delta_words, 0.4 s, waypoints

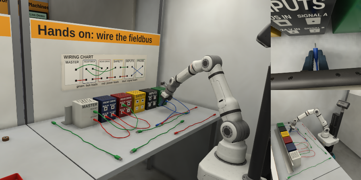R 235 457 1614, -35 88 32, 67 -1 75, 11. Base. Camera 510, 1 21 98, 100 -6 0

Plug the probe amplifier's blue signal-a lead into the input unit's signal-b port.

R left 17 down 3 away 16 cw 1 close 11
